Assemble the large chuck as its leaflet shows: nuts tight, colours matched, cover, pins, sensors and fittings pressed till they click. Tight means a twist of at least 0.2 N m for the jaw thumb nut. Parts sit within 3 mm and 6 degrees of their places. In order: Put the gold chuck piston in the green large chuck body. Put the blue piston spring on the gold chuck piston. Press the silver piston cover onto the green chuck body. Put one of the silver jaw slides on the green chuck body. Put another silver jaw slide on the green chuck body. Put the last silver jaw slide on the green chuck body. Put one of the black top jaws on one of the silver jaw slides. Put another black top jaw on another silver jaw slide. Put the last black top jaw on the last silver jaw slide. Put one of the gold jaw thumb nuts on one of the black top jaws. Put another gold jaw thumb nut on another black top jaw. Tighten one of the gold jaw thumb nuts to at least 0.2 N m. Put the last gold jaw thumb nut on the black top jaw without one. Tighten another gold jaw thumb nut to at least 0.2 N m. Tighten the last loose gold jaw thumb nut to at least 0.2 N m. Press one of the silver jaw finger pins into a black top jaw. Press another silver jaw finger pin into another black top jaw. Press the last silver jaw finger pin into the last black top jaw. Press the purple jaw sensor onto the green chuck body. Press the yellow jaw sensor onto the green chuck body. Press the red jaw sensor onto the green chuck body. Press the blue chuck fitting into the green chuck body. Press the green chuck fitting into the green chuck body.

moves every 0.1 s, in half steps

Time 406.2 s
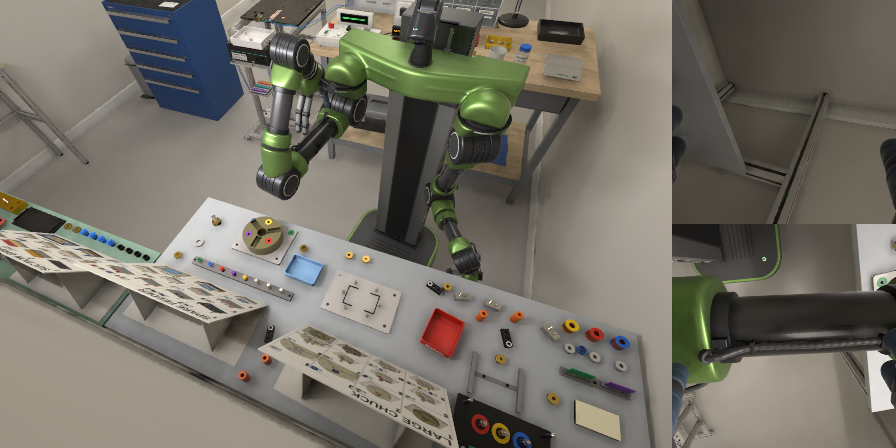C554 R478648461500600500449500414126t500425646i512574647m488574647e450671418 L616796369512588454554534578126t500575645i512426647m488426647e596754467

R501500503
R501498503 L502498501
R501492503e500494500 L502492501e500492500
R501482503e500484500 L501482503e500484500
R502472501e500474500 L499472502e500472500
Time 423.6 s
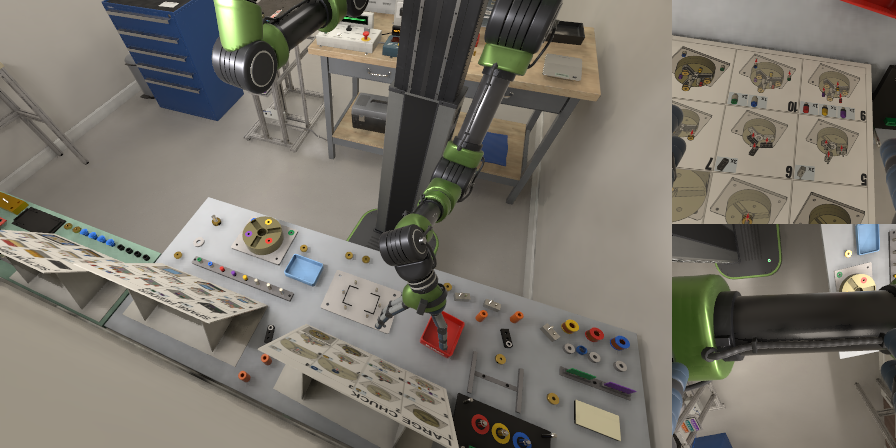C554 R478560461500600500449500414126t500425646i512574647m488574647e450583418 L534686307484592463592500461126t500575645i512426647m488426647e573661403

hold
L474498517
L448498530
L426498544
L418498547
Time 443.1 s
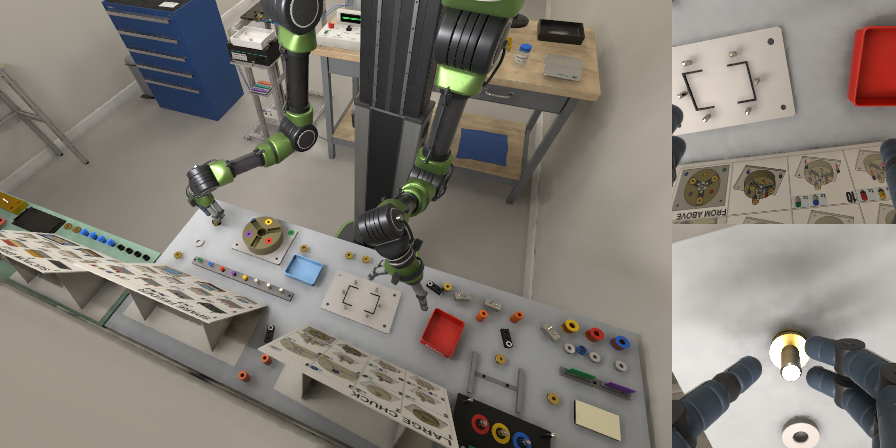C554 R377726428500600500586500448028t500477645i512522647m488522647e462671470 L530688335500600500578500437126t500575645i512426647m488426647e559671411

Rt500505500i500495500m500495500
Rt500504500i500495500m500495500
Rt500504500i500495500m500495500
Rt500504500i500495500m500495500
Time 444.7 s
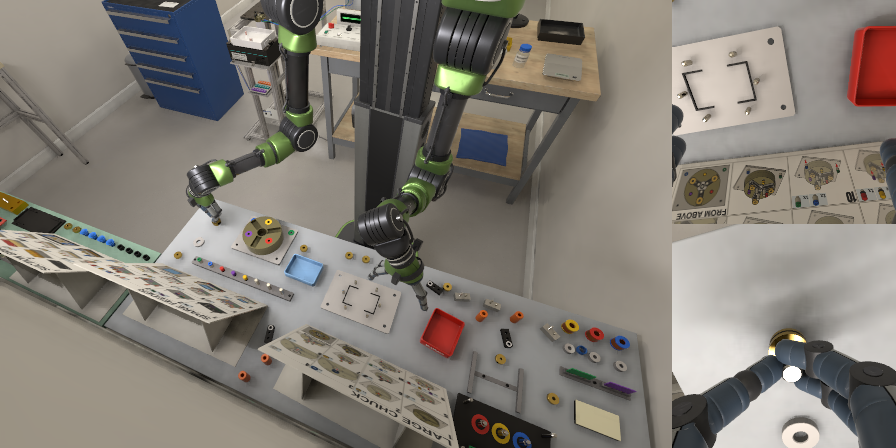C554 R377726428500600500586500448000t500491644i512503644m488513646e462671470 L530688335500600500578500437126t500575645i512426647m488426647e559671411

Ri500499500
hold
hold
R502490501
R502484501
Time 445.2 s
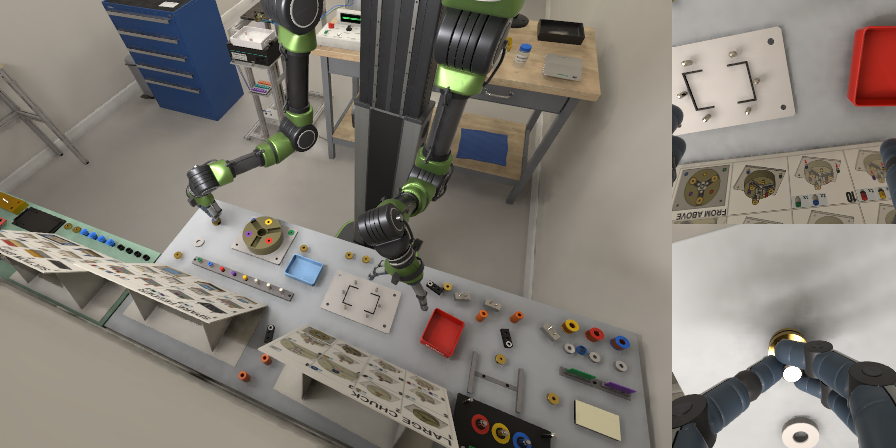C554 R377726428500600500586500448000t500491644i512503645m488513647e462671471 L530688335500600500578500437126t500575645i512426647m488426647e559671411

R502478501
R503474499
R511466496500496500500m500488495
R521456492500494500500t500509496i500498499m500487494
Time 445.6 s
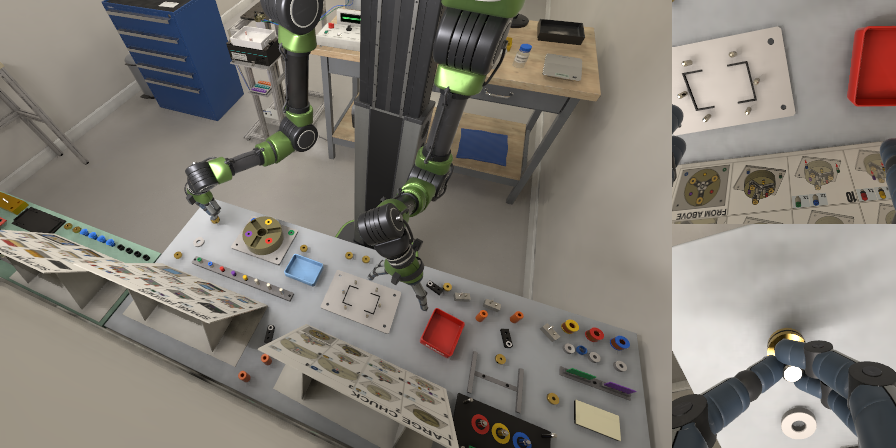C554 R378722428500600500586500449000t500491644i512503645m488513647e462671471 L530688335500600500578500437126t500575645i512426647m488426647e559671411

R529450490500490500500t500511495i500497499m500485494
R533448487500490500500t500512494i500495498m500484493
R535448488498490499500i500496498
R536450484499490497500i500497499
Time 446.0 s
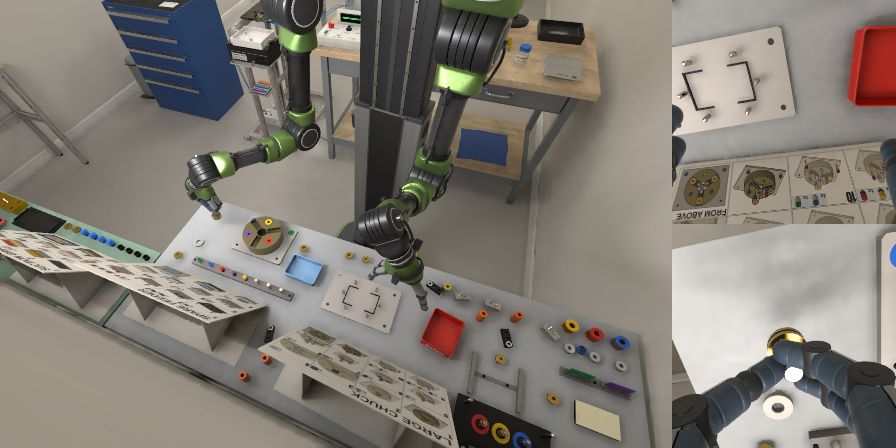C554 R382714426500600500588501453000t500492643i512501644m488513646e465671472 L530688335500600500578500437126t500575645i512426647m488426647e559671411

R550464479499488497500m500483493
R564480473500486500500
R577492468500486500500
R581496465500484500500
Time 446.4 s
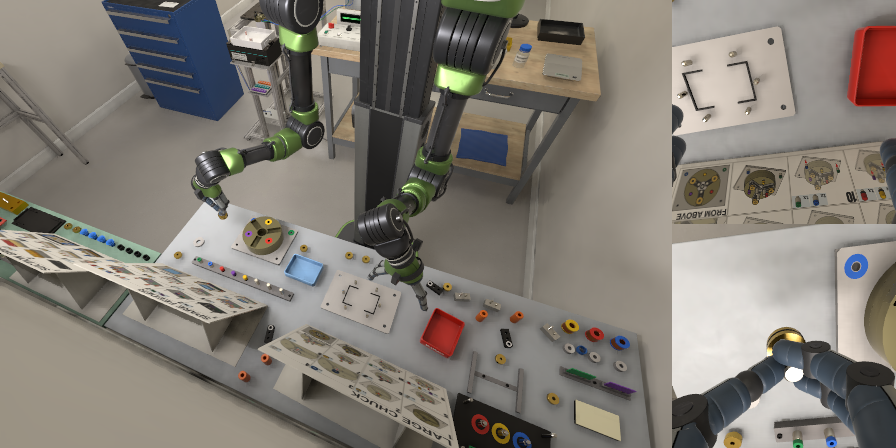C554 R392710422500600500592500460000t500493643i512501644m488513646e468671474 L530688335500600500578500437126t500575645i512426647m488426647e559671411

R581498465500484500500
R580498467500484500500
R580498467499486497500
R580496467499486497500
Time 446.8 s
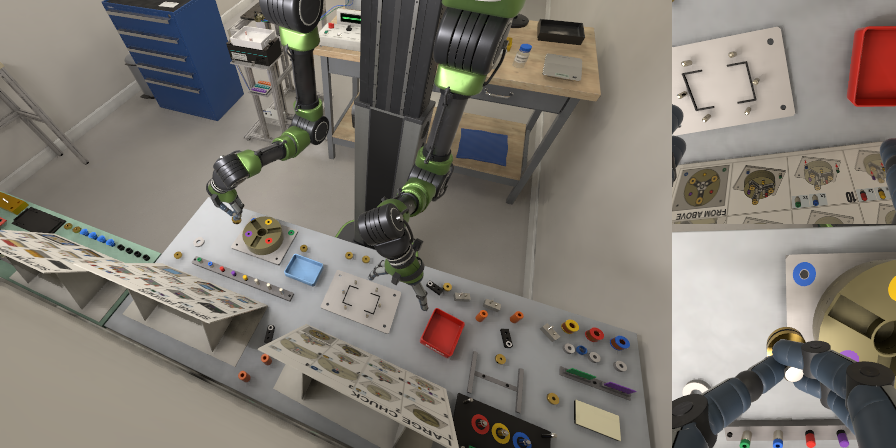C554 R405710416499600500595501468000t500493643i512501644m488513646e472671479 L530688335500600500578500437126t500575645i512426647m488426647e559671411

R581496465499486497500i500499500m500482492
R581496465498484499500
R581498465500484500500
R575498467500486500500
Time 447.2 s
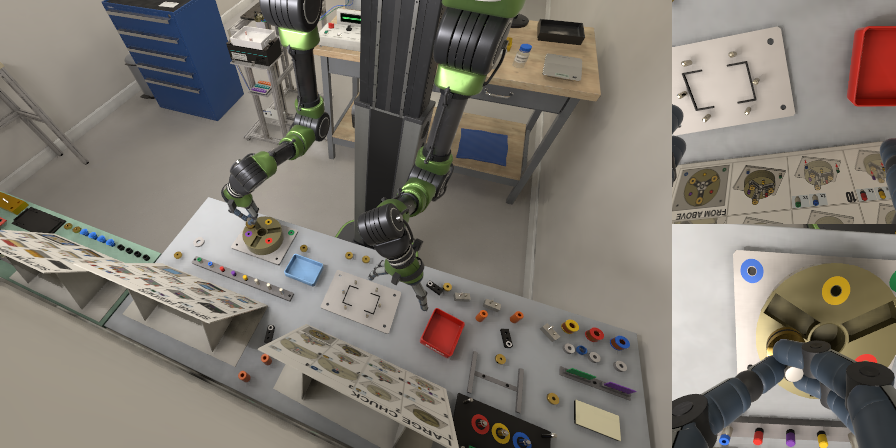C554 R418709410500600500597500477000t500493643i512502645m488513646e473671482 L530688334500600500578500437126t500575645i512426647m488426647e559671411

R555498478
R529498490499494497500
hold
hold
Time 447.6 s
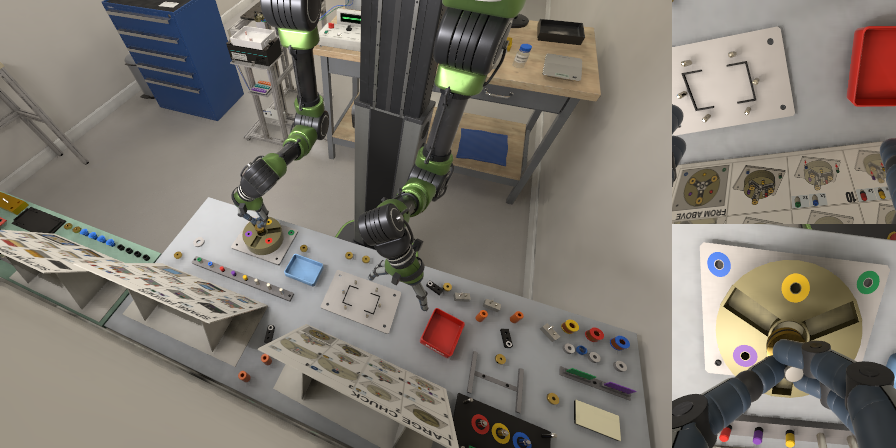C554 R425709407500600500598500481000t500493643i512502645m488513646e473671482 L530688334500600500578500437126t500575645i512426647m488426647e559671411

hold
R501502503495500496500
R500504504491500491500t500510496m500482491
R497506505485500489500
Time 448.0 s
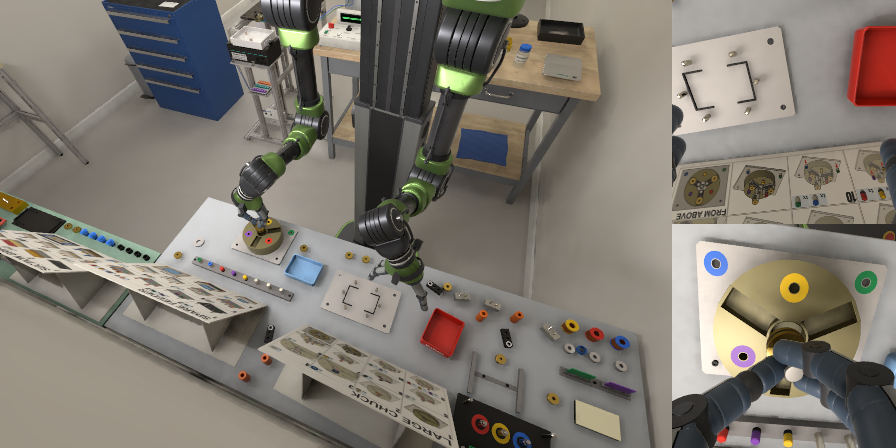C554 R425710407502600498598497481000t500493643i512502645m488512646e473671483 L530688334500600500578500437126t500575645i512426647m488426647e559671411

R497506505486500487500
R497508505486500487500
R499508506486500487500
hold
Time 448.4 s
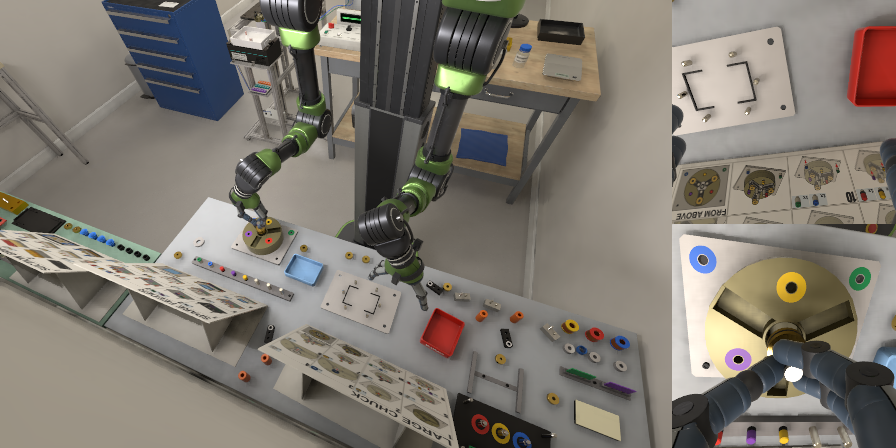C554 R425711407510599491598488482000t500492643i512502645m488512646e475671485 L530688335500600500578500437126t500575645i512426647m488426647e559671411

hold
hold
hold
hold
Ri500499500m500481490
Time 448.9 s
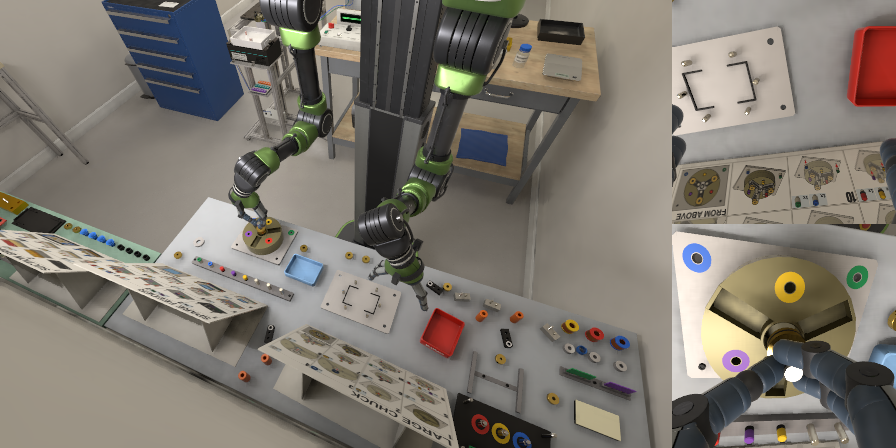C554 R425712408512599488597486482000t500492643i512502645m488512646e476671486 L530688334500600500578500437126t500575645i512426647m488426647e559671411

R499500502
R498502504
hold
R498504504
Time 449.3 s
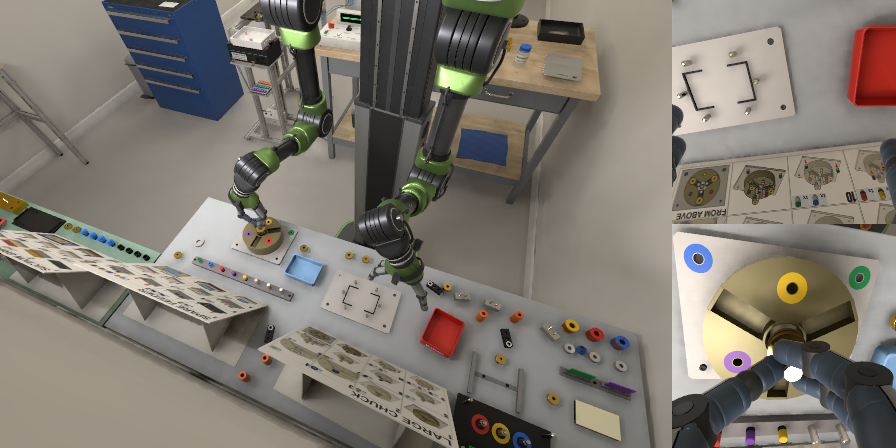C554 R424712408512599488597486482000t500492644i512502645m488512646e476671486 L530688334500600500578500437126t500575645i512426647m488426647e559671411

R499506502
R501508503
R501510503
R501510503
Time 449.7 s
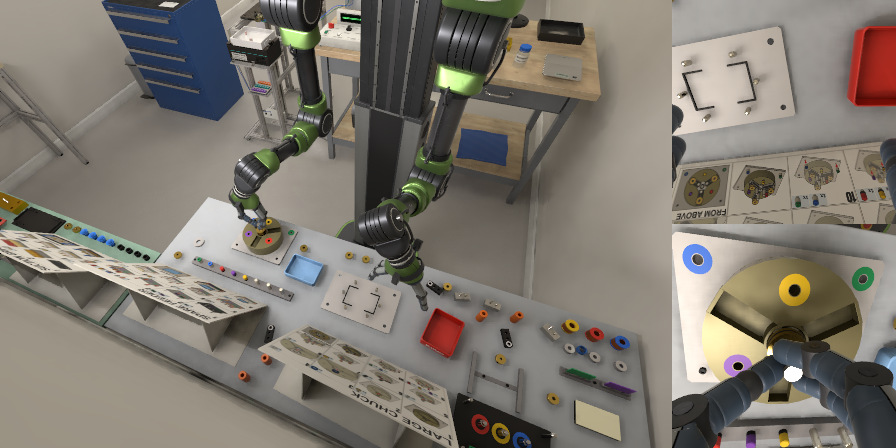C554 R424714408512599488597486482000t500492644i512502645m488512646e476671486 L530688334500600500578500437126t500575645i512426647m488426647e559671411

R501510503t500511495i500501500
R502510501
R502510501
R502510501
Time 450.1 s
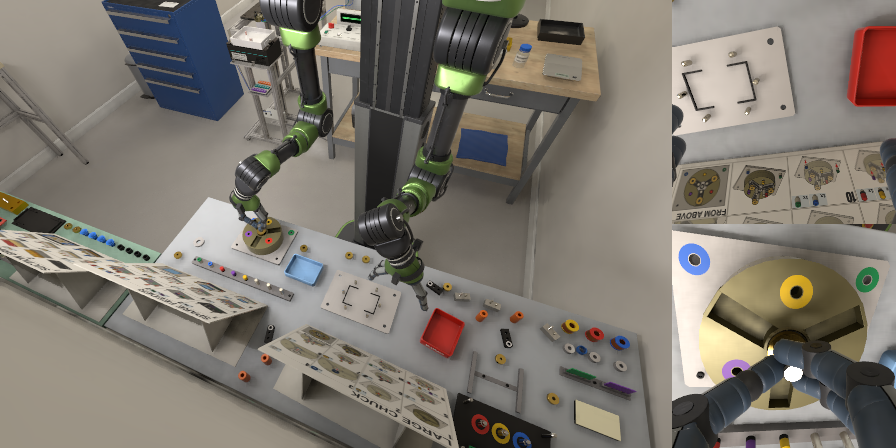C554 R424716408512599488597486482000t500492644i512502645m488512646e476671486 L530688334500600500578500437126t500575645i512426647m488426647e559671411

R501510503
R501510503
R501510503
R501510503
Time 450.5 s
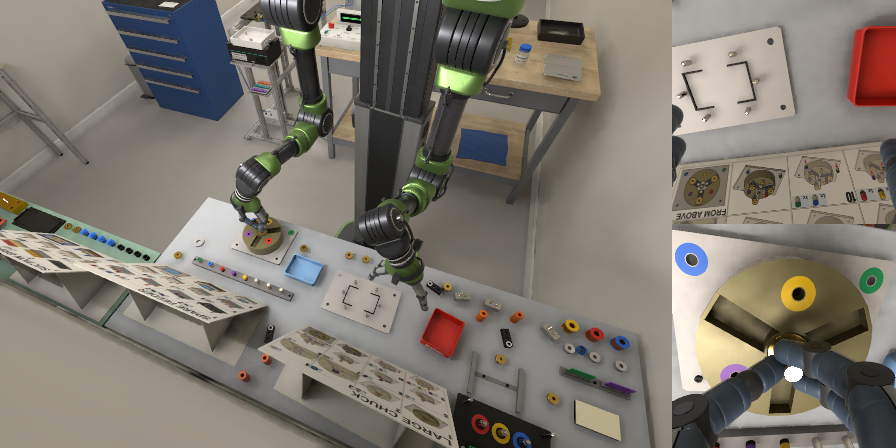C554 R424718408512599488597486482000t500492644i512502645m488512646e476671487 L530688334500600500578500437126t500575645i512426647m488426647e559671411

R501510503
R501498503
hold
hold
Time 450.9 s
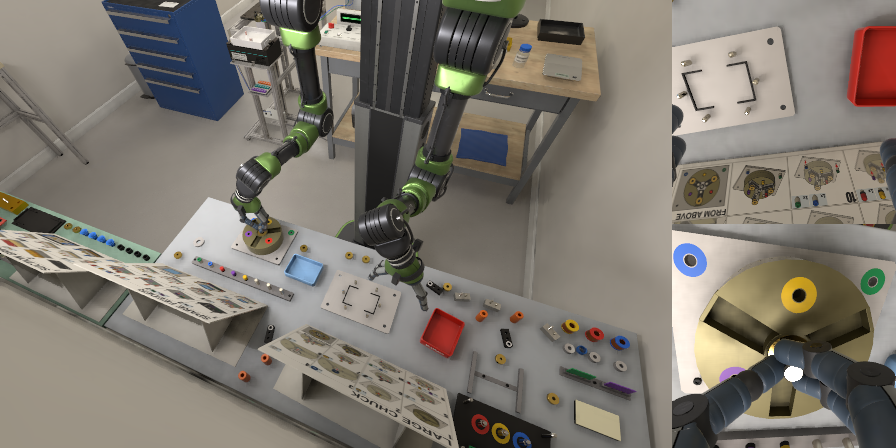C554 R424718408512599488597486482000t500492643i512502645m488512646e476671487 L530688334500600500578500437126t500575645i512426647m488426647e559671411

hold
hold
hold
hold
R501498503
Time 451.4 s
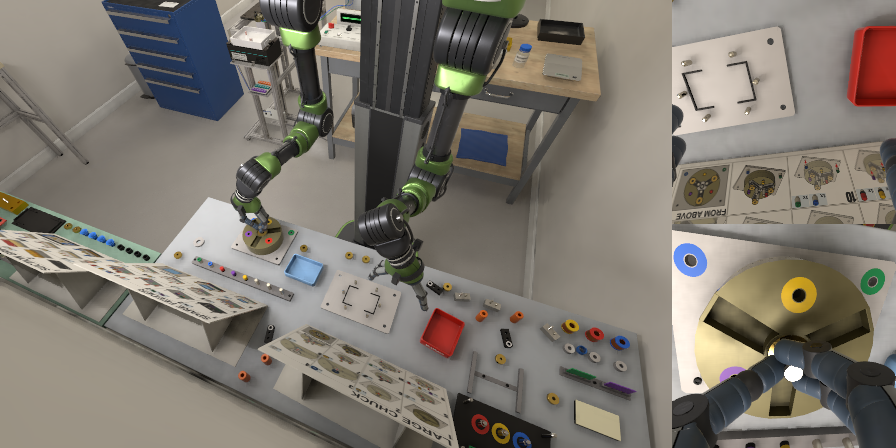C554 R424718408512599488597486482000t500492643i512502645m488512646e476671487 L530688334500600500578500437126t500575645i512426647m488426647e559671411

R501500503
R501502503
R501502503
R501504503
R501506503
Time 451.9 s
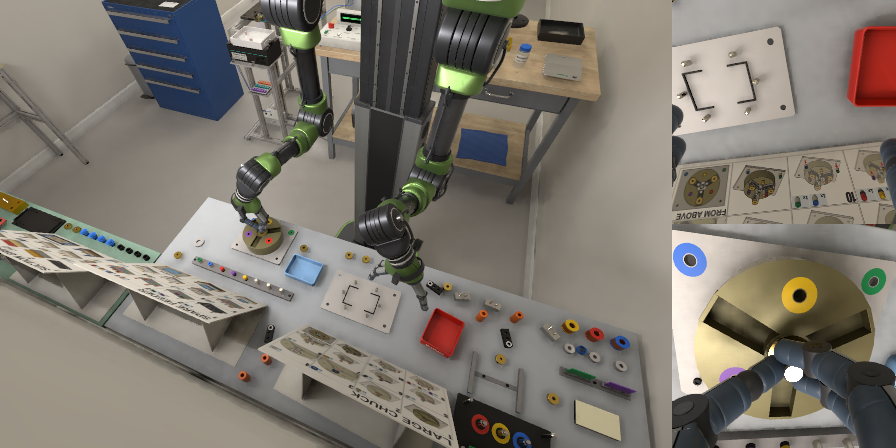C554 R424718408512599488597486482000t500492643i512502645m488512646e476671487 L530688335500600500578500437126t500575645i512426647m488426647e559671411

R501508503
R501506503
R501506503
R501506503
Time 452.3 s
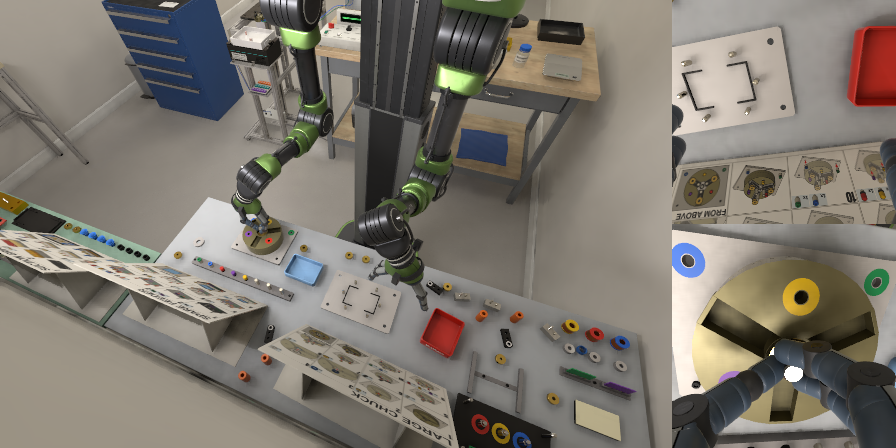C554 R424720408512599488597486482000t500492643i512502645m488512646e476671487 L530688334500600500578500437126t500575645i512426647m488426647e559671411

R501506503
R501506503
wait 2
Rt500509496i500501501m500483492
R501500503t500504499i500500501m500492497
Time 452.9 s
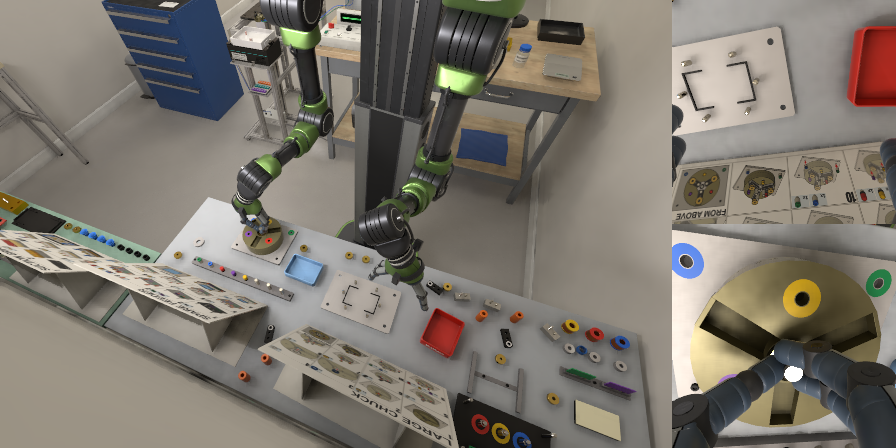C554 R424720408512599488597486482000t500492643i512502645m488512646e476671487 L530688334500600500578500437126t500575645i512426647m488426647e559671411

Rt500499500i500501500m500501500
Rt500498500i500502500m500502500
Rt500497500i500504500m500502500
Rt500495500i500505500m500502499
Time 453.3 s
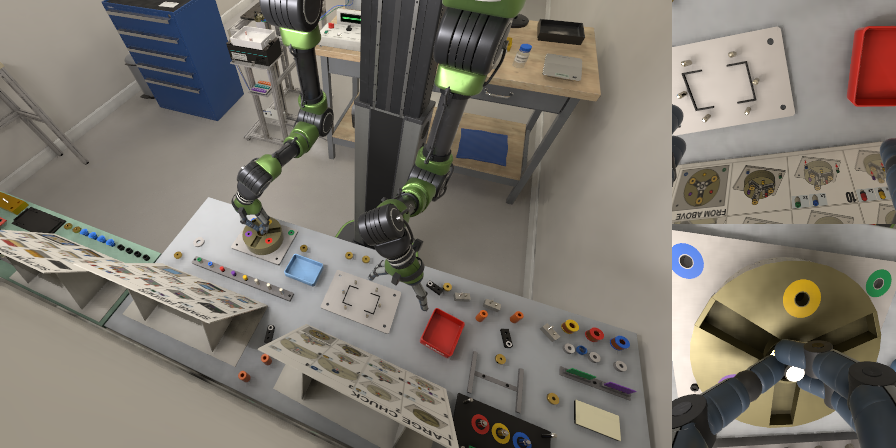C554 R424720408512599488597486482001t500492643i512503644m488515646e476671487 L530688334500600500578500437126t500575645i512426647m488426647e559671411

Rt500487501i500516501m500509499
Rt500482502i500520502m500512500
Rt500480503i500517502m500511500
Rt500483503i500508501m500503501
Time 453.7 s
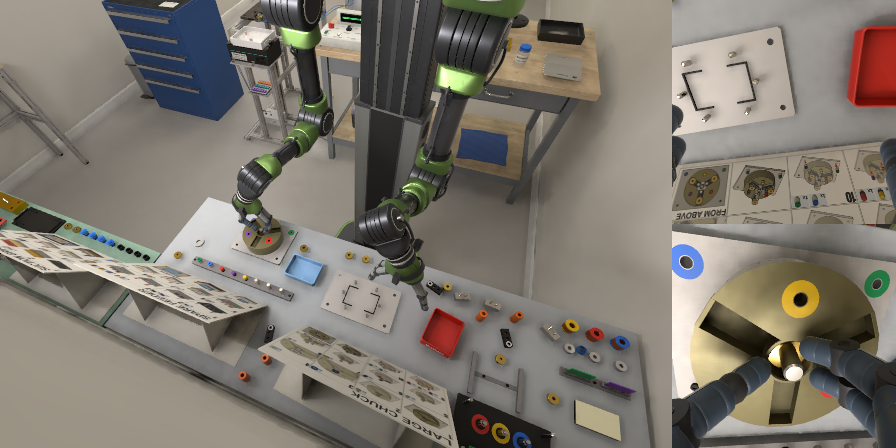C554 R425720408512599488597486482025t500481643i512521646m488526646e476670487 L531688335500600500578500437126t500575645i512426647m488426647e559670411

Rt500485503m500497501
Rt500486503
R499500502m500497500
R499492502
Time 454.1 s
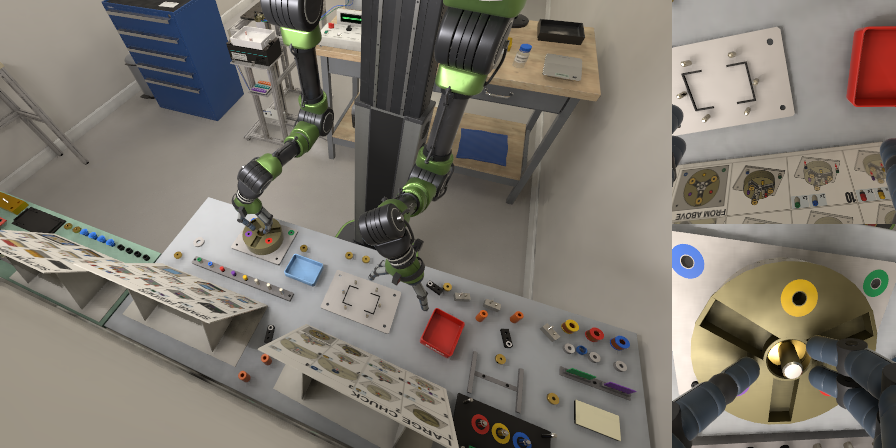C554 R425719408511599488598487482032t500474644i512523646m488524647e476670487 L531688334500600500578500437126t500575645i512426647m488426647e559670410

R498484504t500490503
R498476504t500494502
R504476500502500501500t500502501
R515484496506500505500t500509499
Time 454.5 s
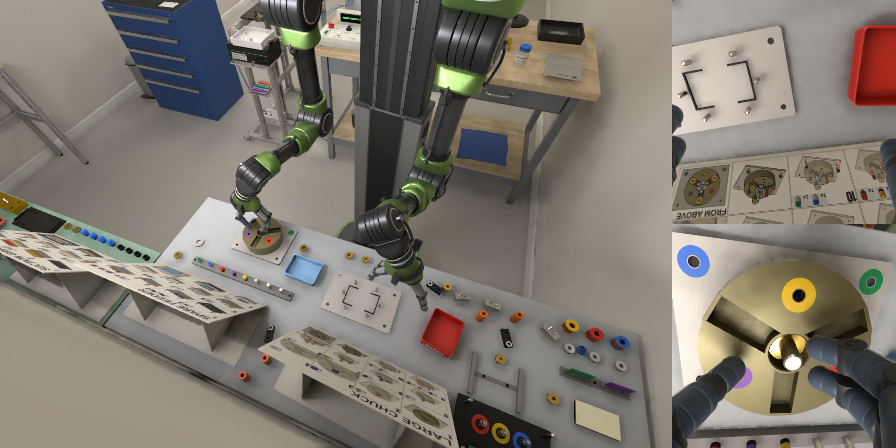C554 R424716408512599489597486482041t500465647i512523646m488523647e476671487 L530688334500600500578500437126t500575645i512426647m488426647e559671410

R524494492509500509500t500510499
R528498489512500512500
R529502490514500513500t500504499
R529502490514500513500
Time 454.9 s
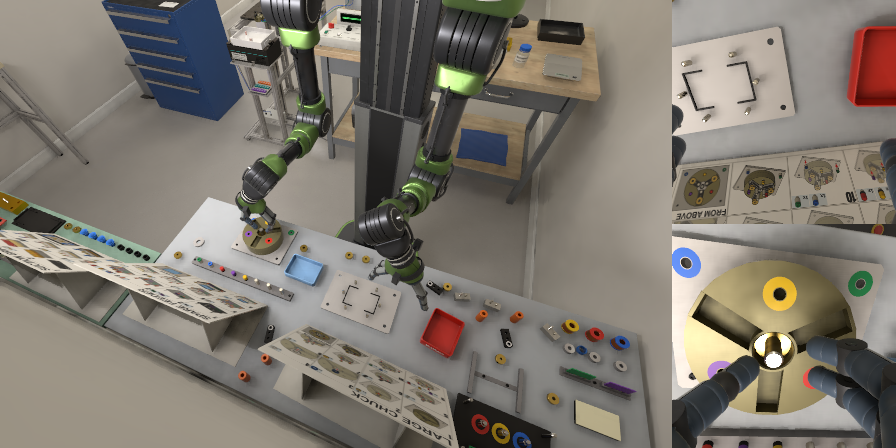C554 R428716407506600495598494482031t500475646i512523646m488523647e474671486 L530688335500600500578500437126t500575645i512426647m488426647e559671411

R524502492510500511500
R515500496
hold
hold
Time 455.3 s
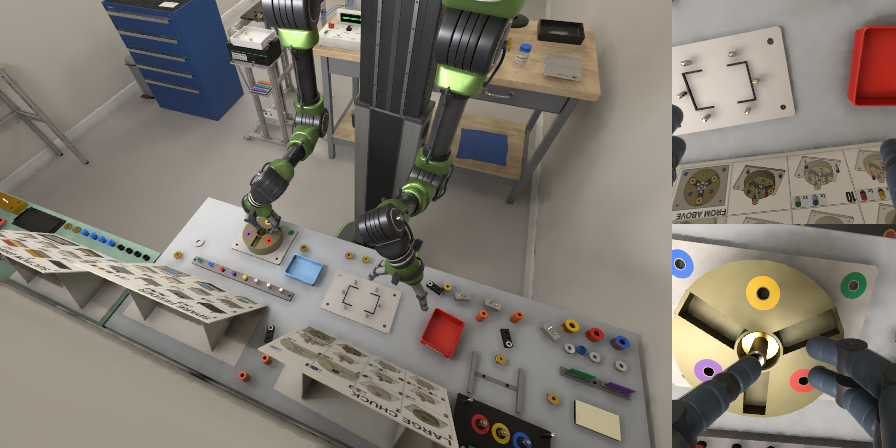C554 R431716405500600499598500481030t500476646i512523646m488523647e473671485 L530688334500600500578500437126t500575645i512426647m488426647e559671411

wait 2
R502502501
R502504501
hold
R502506501
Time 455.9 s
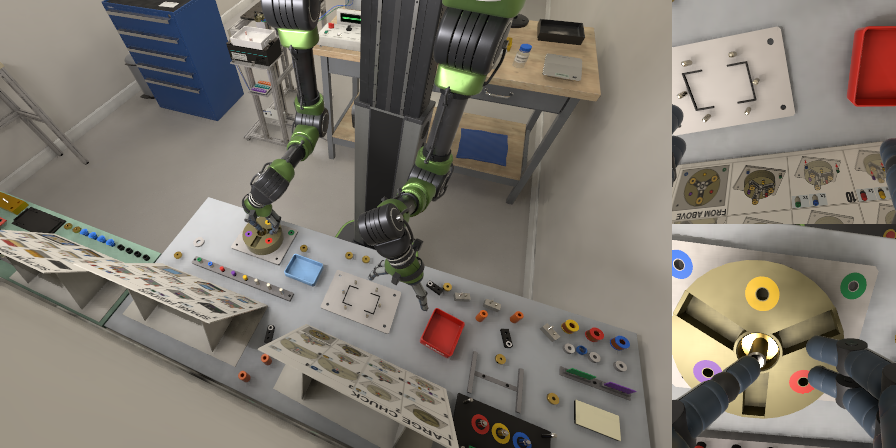C554 R431717405500600499598500481031t500475646i512523646m488523647e473671485 L530688335500600500578500437126t500575645i512426647m488426647e559671411

R502506501
R502508501
hold
R501510503501500498500t500502500
R501512503
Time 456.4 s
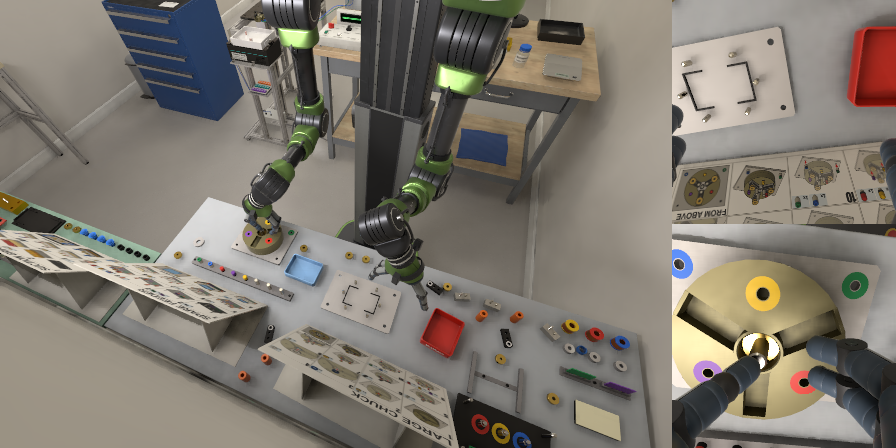C554 R431717405500600499598500481030t500476645i512523646m488523647e473671485 L530688335500600500578500437126t500575645i512426647m488426647e559670411

hold
R502500501500500500500
Rt500501501
hold
hold
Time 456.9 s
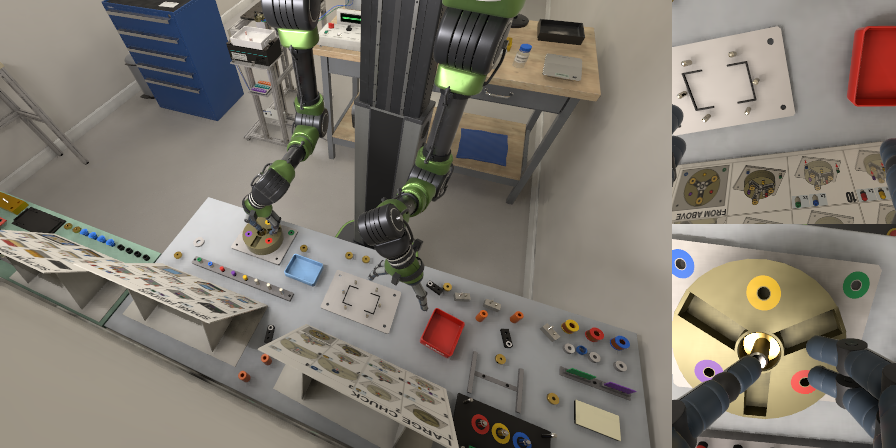C554 R431717405499600500598501481030t500476646i512523646m488523647e473671484 L530688334500600500578500437126t500575645i512426647m488426647e559671410

hold
hold
R503488504499500497500 L534502498500496500500
R503476504 L568504492500494500500
R504466502 L594504489500490500500
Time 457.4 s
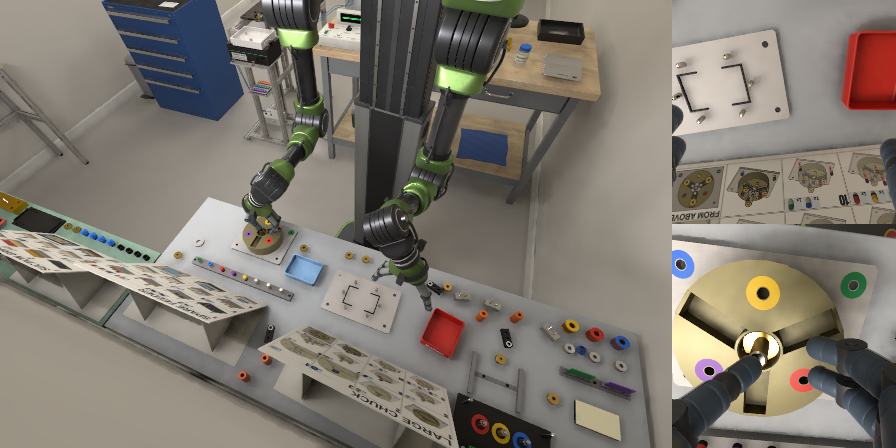C554 R431715405500600499598500481030t500477646i512523646m488523647e473671485 L534689334500600500579500439126t500575645i512426647m488426647e560671412

R497464501t500496500i500504501m500504500 L602504491500490500500
R471476501500502500500t500487500i500512501m500512500 L602504491500490500500
R437490506501504498500t500479500i500520500m500520500 L602506491500490500500
R415502506501506498500t500475500i500525500m500525500 L602506491498490499500
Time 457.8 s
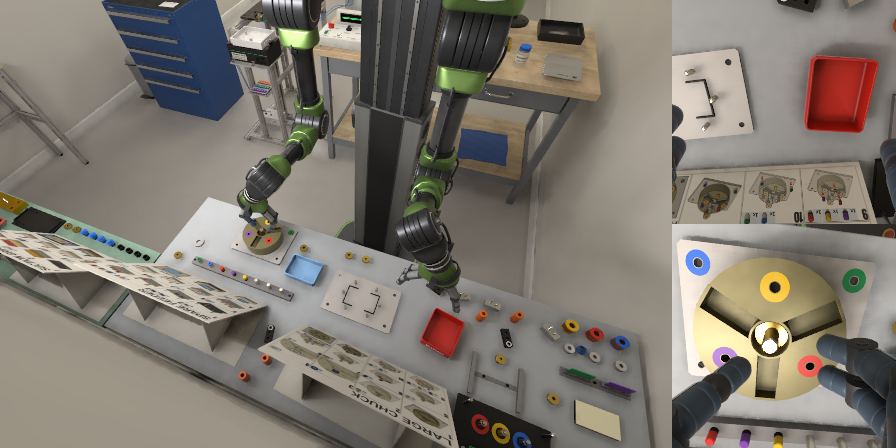C554 R427711406501600499598499480051t500465646i512533647m488533647e473671482 L551690332499600501582501443126t500575645i512426647m488426647e564671415

R406506506500508500500t500473499i500527499m500527499 L601504488498488499500
R404508507502508501500t500473499i500527499m500527499 L601504488499488497500
R404508507501508503500t500478500i500524500m500524500 L602504491501488498500
R404508507499508502500i500515500m500515500 L602504491501490498500
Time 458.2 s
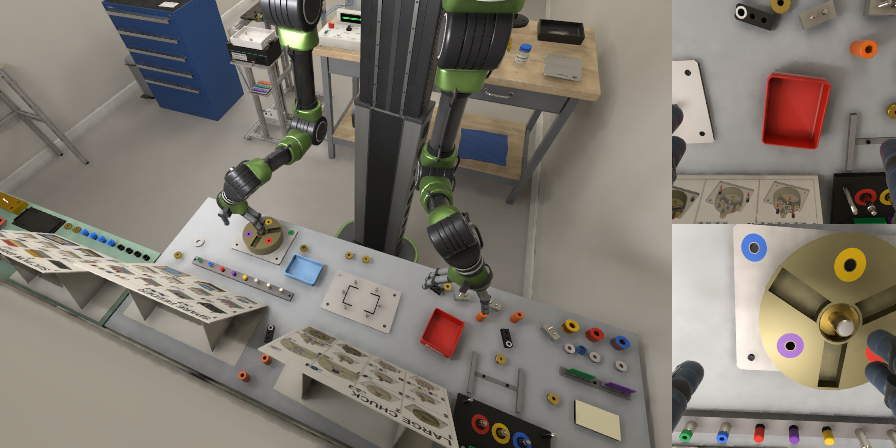C554 R411712406502600500597498476118t500432646i512567647m488567647e470671476 L568691330499600500586501449126t500575645i512426647m488426647e565671416

R405506508499508502500t500493500i500507500m500507500 L602504491498490499500
R405506508499508502500 L602504491498490499500
R404506510502506501500 L602504491499490497500
R405508508500506500500 L602504491499488497500
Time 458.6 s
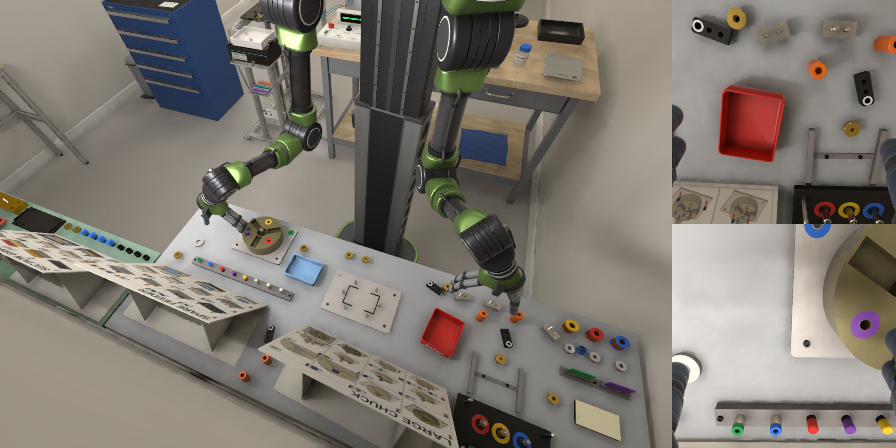C554 R395714407502600500596498472126t500425646i512574647m488574647e465671469 L585691328499600500589501454126t500575645i512426647m488426647e566671415

R405508508500506500500 L603504489499488497500
R405508508499508502500 L603504489498488499500
R405508508501508503500 L602504491500490500500
R404506507501508503500 L602504491500490500500
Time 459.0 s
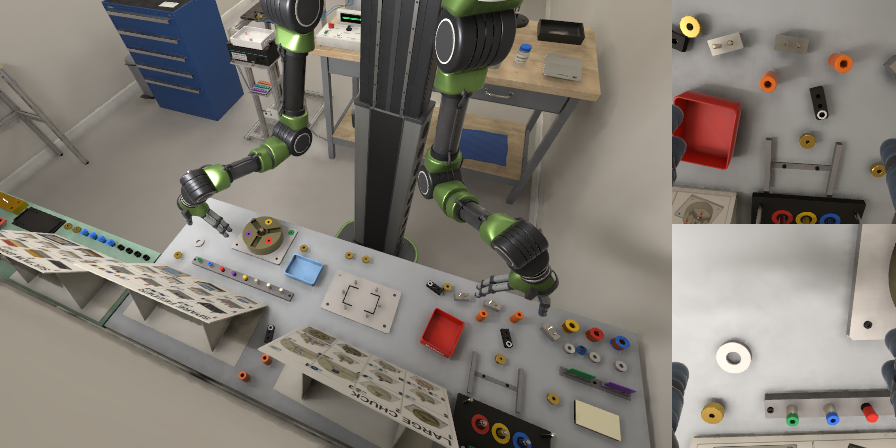C554 R380715408502600500595498468126t500425646i512574647m488574647e457669463 L602692326499600500592501460126t500575645i512426647m488426647e568671410

R409506505500508500500 L602504491501490498500
R436504505 L603504489499490497500
R465502503 L603504489499490497500
L603504489498488499500
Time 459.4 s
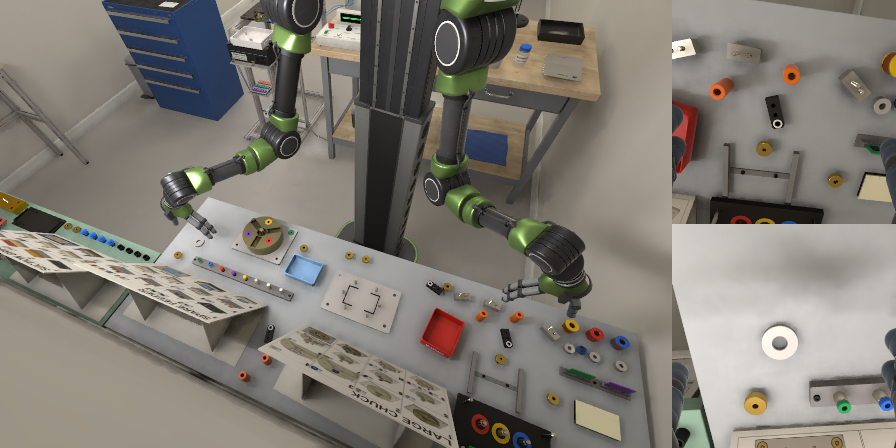C554 R367717408503600500593498465126t500425646i512574647m488574647e449667458 L619693324499600500594501465126t500575645i512426647m488426647e572670404

L604504492500488500500
L602504491500488500500
L595502492501490498500
L569500495
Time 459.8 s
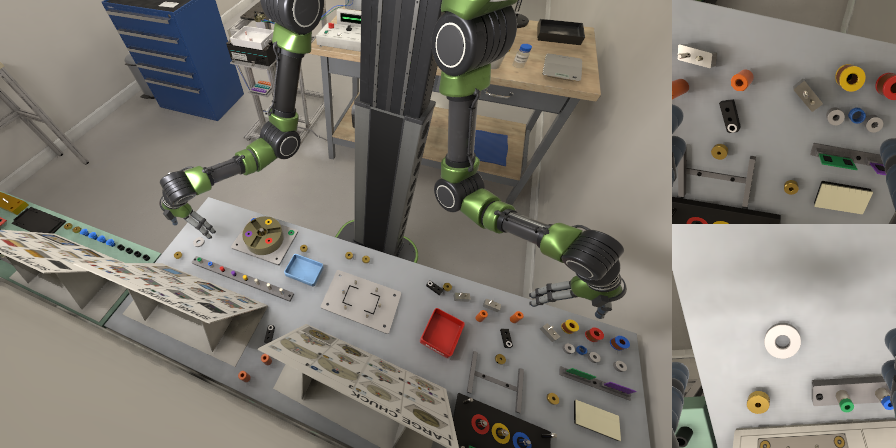C554 R367716409502600500593498465126t500425646i512574647m488574647e449667458 L635694322499600501596501471126t500575645i512426647m488426647e579667397

hold
L513500502498498499500
hold
hold
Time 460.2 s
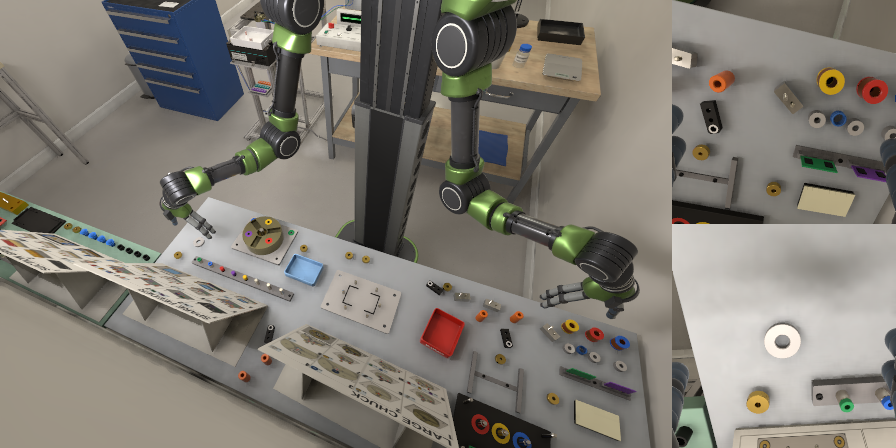C554 R367716408502600500593498465126t500425646i512574647m488574647e449667458 L640694322499600500596501473126t500575645i512426647m488426647e581667396

L499498502
hold
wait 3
R498500504 L500496504
hold
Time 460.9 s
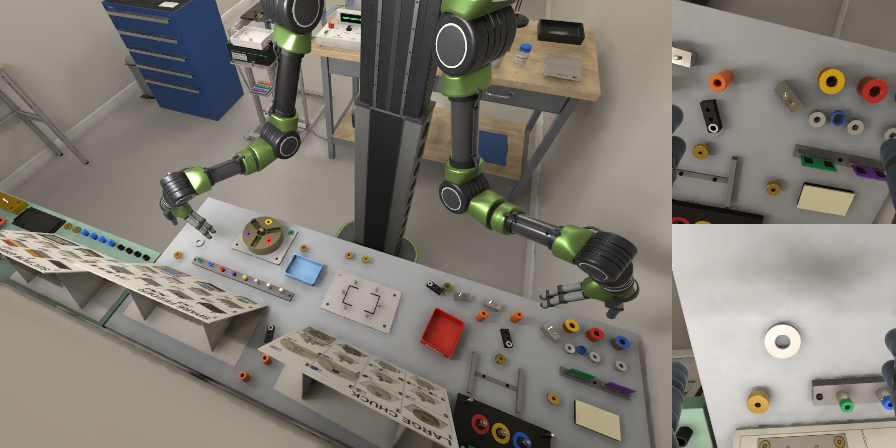C554 R367716409502600500594498465126t500425646i512574647m488574647e449667458 L640694322499600500596501473126t500575645i512426647m488426647e581667396

hold
hold
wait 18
R499518497499500502500t500504500i500496500m500496500 L509510495500488500500t500496500i500504500m500505500
R496538494501500503500t500512500i500488500m500488500 L517522488500474500500t500488500i500512500m500512500
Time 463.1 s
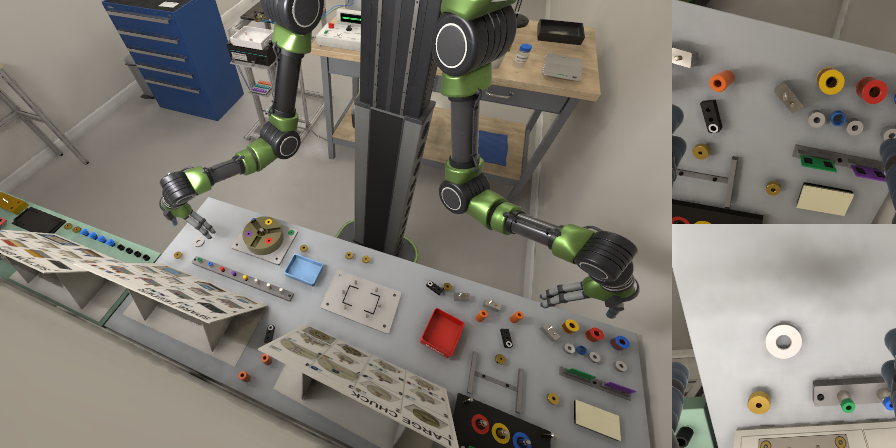C554 R367717409502600500594498465126t500426646i512573647m488573647e449667458 L640694322499600500597501474126t500574646i512427647m488427647e581667396

R494554490500500504500 L524530483500464500500t500488500i500512500m500512500
R494556488t500510499i500490499m500490499 L526534482500460500500t500489500i500511500m500511500
R497540492t500510499i500490499m500490499 L527534480500458500500t500489500i500511500m500511500
R499520497t500510499i500490499m500489499 L528534482501458498500t500489500i500511500m500511500
